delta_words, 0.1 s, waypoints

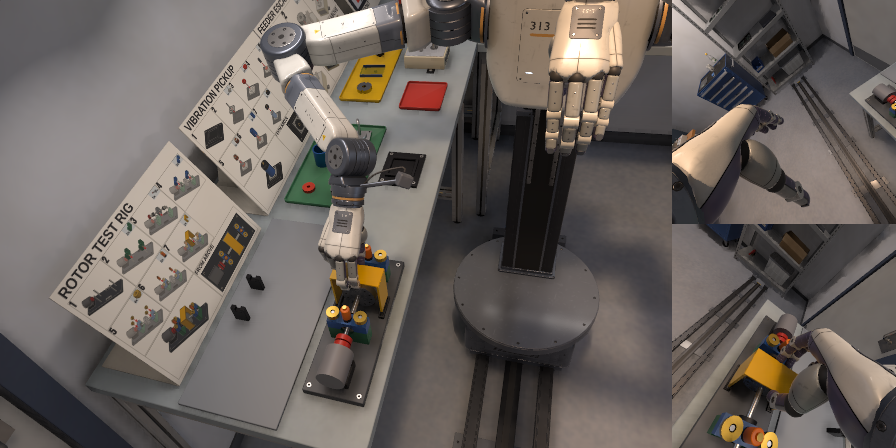R -95 824 638, -1 100 -5, -30 -5 -95, 40, tips 16 18 124, 24 73 126, 7 73 125, -10 42 58, -22 41 53. L 217 462 579, 0 100 0, 30 0 95, 96, tips 15 12 123, 21 -106 124, 4 -106 125, -13 -107 122, -28 -104 102. Base. Camera 948, -12 73 68, 99 16 0

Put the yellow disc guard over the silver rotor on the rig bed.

R left 2 down 2 near 2 close 15t500507499i500496499m500496499r501499500l501499501 L down 1 B500500500
